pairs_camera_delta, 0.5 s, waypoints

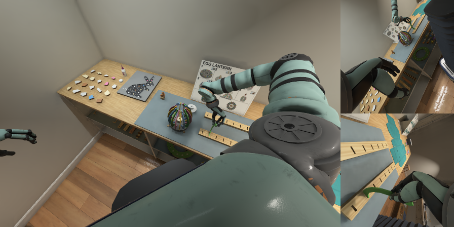R 258 58 646, -13 85 51, 92 30 -26, 1, tips 12 31 105, 18 44 106, 3 45 105. L -497 111 380, 1 56 83, -71 59 -39, 46, tips 12 -10 104, 18 -69 106, 3 -69 106. Base. Head -25 55. Camera 710, 0 -57 -82

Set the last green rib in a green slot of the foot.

R: position x=+1 y=-21 z=-30 rotation rx=+0.0 ry=-0.1 rz=-0.2 grip=-1 thumb thumb_x=+0 thumb_y=+6 thumb_z=-2 index index_x=+0 index_y=-1 index_z=-1 middle middle_x=+0 middle_y=+0 middle_z=+0 | L: position x=+0 y=+0 z=+0 grip=+1 thumb thumb_x=+0 thumb_y=+0 thumb_z=+0 index index_x=+0 index_y=+0 index_z=+0 middle middle_x=+0 middle_y=+0 middle_z=+0
